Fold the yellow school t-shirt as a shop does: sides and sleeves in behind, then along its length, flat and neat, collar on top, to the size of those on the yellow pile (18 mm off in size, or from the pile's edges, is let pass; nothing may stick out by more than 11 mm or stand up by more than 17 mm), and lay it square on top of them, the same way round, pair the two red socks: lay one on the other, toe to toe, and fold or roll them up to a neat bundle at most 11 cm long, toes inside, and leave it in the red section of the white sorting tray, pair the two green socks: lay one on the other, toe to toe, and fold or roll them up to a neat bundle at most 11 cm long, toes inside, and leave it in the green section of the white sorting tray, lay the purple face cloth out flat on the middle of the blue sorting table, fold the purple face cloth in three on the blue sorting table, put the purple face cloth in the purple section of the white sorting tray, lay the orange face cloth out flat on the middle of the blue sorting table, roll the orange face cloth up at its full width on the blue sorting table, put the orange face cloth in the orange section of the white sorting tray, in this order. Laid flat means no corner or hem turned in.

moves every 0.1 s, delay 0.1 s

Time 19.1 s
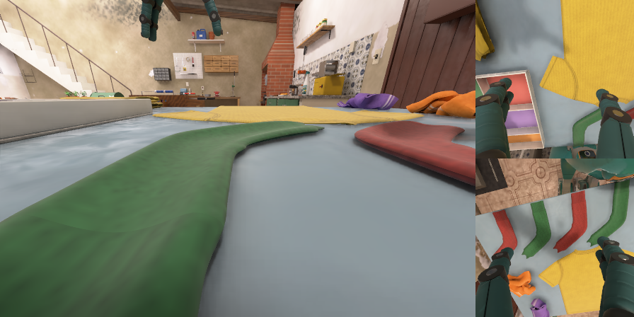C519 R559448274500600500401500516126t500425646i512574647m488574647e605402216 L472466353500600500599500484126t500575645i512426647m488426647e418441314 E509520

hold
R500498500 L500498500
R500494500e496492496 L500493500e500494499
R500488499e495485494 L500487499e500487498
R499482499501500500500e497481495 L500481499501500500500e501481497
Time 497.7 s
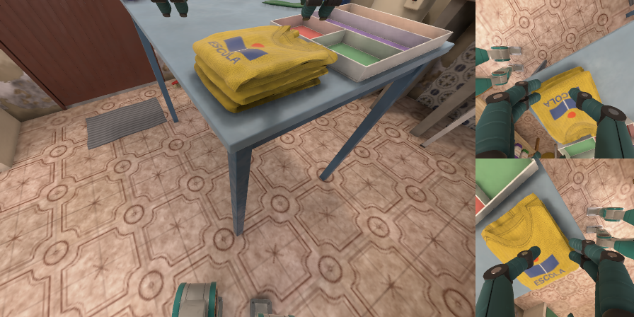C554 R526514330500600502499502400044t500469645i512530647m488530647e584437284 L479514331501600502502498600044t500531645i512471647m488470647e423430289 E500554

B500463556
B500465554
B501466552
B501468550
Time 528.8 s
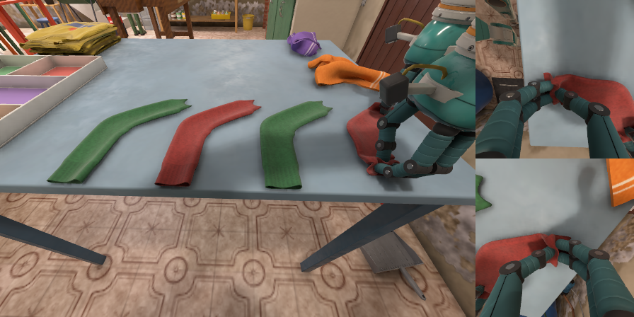C549 R580549329500600500587500550001t500492642i512509644m488510644e613459270 L558549292500600500504500600001t500508643i512490644m488490644e491461274 E500549

Lm500501500
R500500500 L500499500
R499495501 L499494499i500502500m500502500
R498487502t500501500m500499500 L497486498t500498499
R495480501i500499500 L495479498i500502500
R491477500 L491477499t500498499m500502500
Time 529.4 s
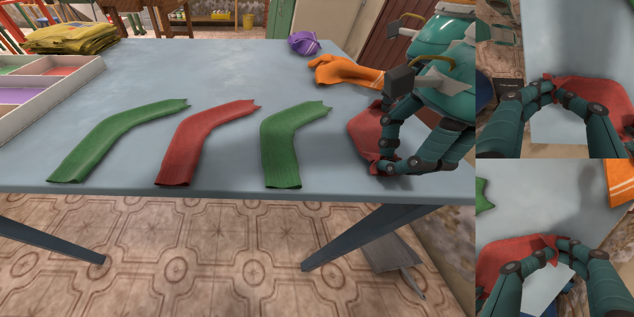C549 R579545330500600500587500550001t500492643i512509644m488510644e613456270 L557545292500600500504500600000t500508643i512491645m488491645e489456275 E500549

R487477500m500499500 L486478500500500501500i500502500
R482480500t500501500i500499500 L482481501
R478485499 L479484502
R477490500m500499500 L477488502t500497500
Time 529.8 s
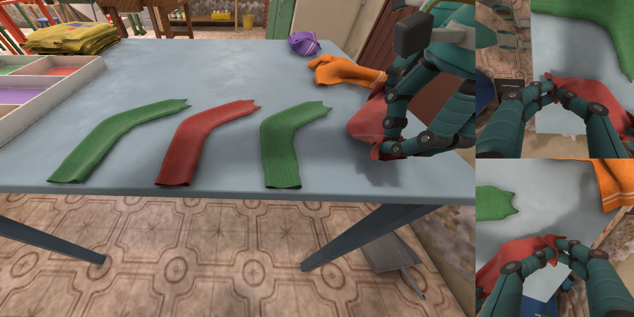C549 R573536330500600500587500550000t500492643i512509644m488509644e612453271 L550536292499600501504499600000t500507643i512492645m488492645e482446280 E500549

R477495501i500499500m500498500 L477494502
R477498502t500501500 L477499501t500497499i500502499m500502499
R478499502t500502500 L476500499i500503499m500503499
R477499502i500498500 L476499499
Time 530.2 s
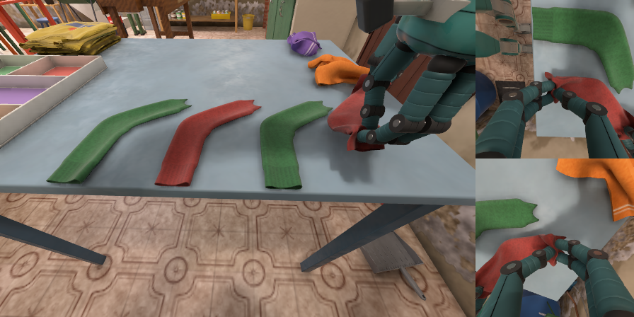C549 R563534330500600500587500550000t500492643i512508645m488508645e607452275 L540533292500600500504500600000t500507644i512492645m488492645e473441283 E500549

R476499502 L476499501t500497499
R474499502t500502499m500498500e483498511 L476499502
R473499502t500503499i500498500 L475500502
R473499501m500497500 L473500501
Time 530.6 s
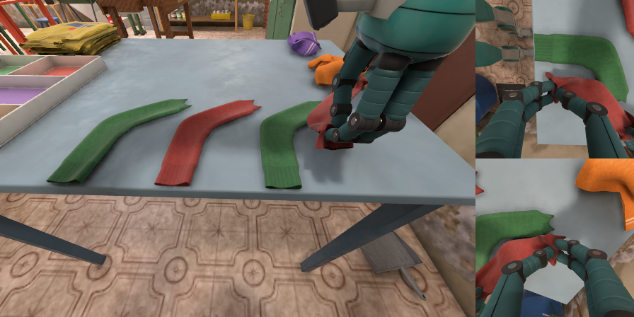C549 R552533331500600500587500550000t500493643i512508645m488508645e600452279 L530533293500600500504500600000t500507644i512492645m488492645e464437286 E500549

R474500500 L472500500
R473500499t500503499i500497499m500497499 L472499500
R472500499t500504499 L473499501
R472500499m500497499 L473499502
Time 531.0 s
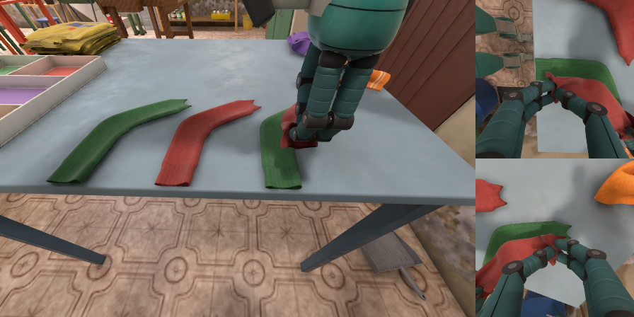C549 R541533331500600500587500550000t500493644i512507645m488508645e593453283 L518532293500600500504500600000t500507644i512492645m488492645e454434287 E500549

R474501499i500497499 L473500501
R475500500 L474500501
R474499501m500496499 L475499502
R473499501t500504498i500496499 L475498502
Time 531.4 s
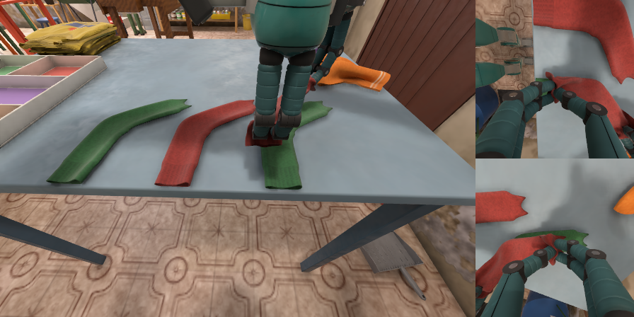C549 R530533331500600500587500550000t500493644i512507645m488508646e585454287 L507532294500600500504500600000t500507644i512492645m488492645e444431287 E500549

R473500500 L474499501
R474501500 L473501501e479493497
R474502500t500505498 L472502500
R473502501 L473502500
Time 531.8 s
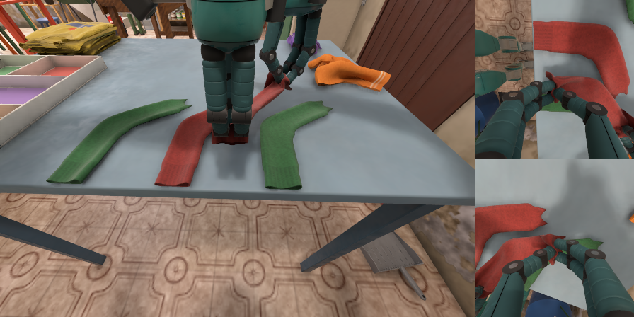C549 R518533331500600500587500550000t500493644i512507646m488507646e576455289 L495532294500600500504500600000t500507644i512492645m488492645e435429286 E500549

R473503501 L473503500
R474503501 L474503500
R476504502 L476504500
R479505502 L479506500
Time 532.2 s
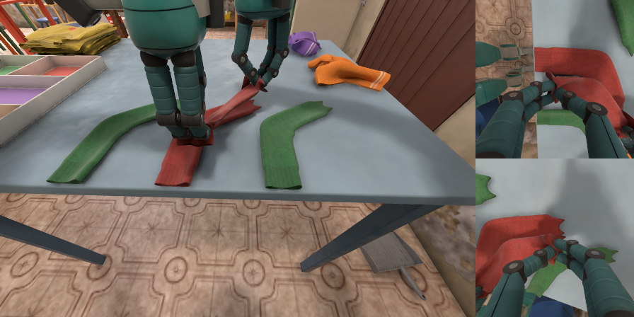C549 R507534332500600500587500550000t500493644i512507646m488507646e565457291 L484533294500600500504500600000t500507644i512492645m488492645e425428285 E500549

R482508502 L483508501
R486510501 L487509501
R491509501 L491508501
R495505501 L494506500
